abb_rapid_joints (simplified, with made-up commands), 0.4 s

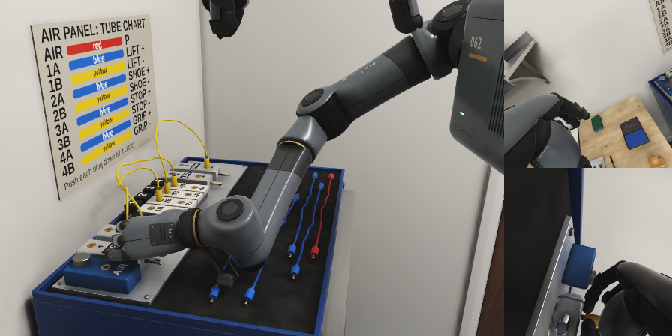R joints 54 23 -85 71 -22 -73 46, 689 -50 47, 61 -69 -39, 79 59 17, 0, tips 17 33 108, 25 55 109, 6 45 64, -14 43 57. L joints 71 128 -44 114 -63 73 -164, 420 331 442, 0 0 -100, -100 0 0, 96, tips 17 13 122, 29 -106 123, 6 -107 125, -18 -107 121. Torso joints 796. Base. Camera 460 652 453, 1 -94 -35, -100 -1 0
T_ROB_R: MoveAbsJ [54.1,22.8,-85.0,71.3,-21.6,-72.7,45.9], v10, fine, tool0;
T_ROB_R: g_MoveTo 0.3;
T_ROB_R: Set_thumb [16.8,33.3,108.3];
T_ROB_R: Set_index [24.7,55.5,109.0];
T_ROB_R: Set_middle [5.6,44.6,63.7];
T_ROB_R: Set_ring [-13.6,43.2,56.5];
T_ROB_L: MoveAbsJ [71.2,128.0,-44.3,113.7,-63.3,72.8,-164.4], v10, fine, tool0;
T_ROB_L: g_MoveTo 96.0;
T_ROB_L: Set_thumb [16.9,12.6,122.0];
T_ROB_L: Set_index [29.1,-106.0,123.5];
T_ROB_L: Set_middle [5.6,-106.9,124.6];
T_ROB_L: Set_ring [-18.0,-107.0,121.0];
Set_torso [795.6];
Set_base [0.0,0.0,0.0];

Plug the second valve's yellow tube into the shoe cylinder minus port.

T_ROB_R: MoveAbsJ [54.1,22.7,-85.0,71.2,-21.5,-72.5,45.9], v10, fine, tool0;
T_ROB_R: g_MoveTo 0.0;
T_ROB_R: Set_thumb [18.8,39.2,106.3];
T_ROB_R: Set_index [24.7,50.5,106.0];
T_ROB_R: Set_middle [5.6,44.6,63.6];
T_ROB_R: Set_ring [-13.5,42.7,56.9];
T_ROB_L: MoveAbsJ [71.1,127.8,-44.2,113.6,-63.5,72.9,-164.4], v10, fine, tool0;
